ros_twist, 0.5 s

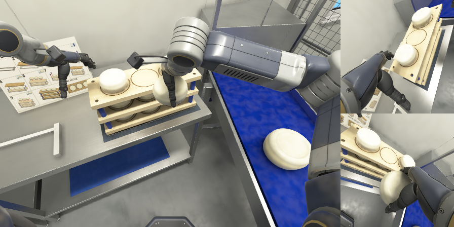R 495 1 336, -4 -1 -100, 98 18 -4, 96, tips 16 -13 122, 22 112 121, 4 108 125, -12 103 123, -28 102 104. L 538 302 337, 0 0 -100, -96 29 0, 96, tips 16 30 112, 21 -123 112, 4 -124 113, -12 -125 110, -29 -120 90. Base. Head 0 52. Camera 109 0 704, 62 0 -78, 0 -100 0

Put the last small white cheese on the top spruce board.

right_twist: {linear: {x: 0.000, y: -0.001, z: 0.000}, angular: {x: 0.00, y: 0.00, z: 0.00}}
right_gripper: {position: 0.093}
right_thumb: {thumb_x: 0.000, thumb_y: 0.000, thumb_z: 0.000}
right_index: {index_x: 0.000, index_y: 0.000, index_z: 0.000}
right_middle: {middle_x: 0.000, middle_y: 0.000, middle_z: 0.000}
right_ring: {ring_x: 0.000, ring_y: 0.000, ring_z: 0.000}
right_little: {little_x: 0.000, little_y: 0.000, little_z: 0.000}
left_twist: {linear: {x: 0.000, y: -0.001, z: 0.000}, angular: {x: 0.00, y: 0.00, z: 0.00}}
left_gripper: {position: 0.096}
left_thumb: {thumb_x: 0.000, thumb_y: 0.000, thumb_z: 0.000}
left_index: {index_x: 0.000, index_y: 0.000, index_z: 0.000}
left_middle: {middle_x: 0.000, middle_y: 0.000, middle_z: 0.000}
left_ring: {ring_x: 0.000, ring_y: 0.000, ring_z: 0.000}
left_little: {little_x: 0.000, little_y: 0.000, little_z: 0.000}
cmd_vel: {linear: {x: 0.240, y: -0.123}, angular: {z: 0.424}}
head: {pan: 0.00, tilt: 0.00}
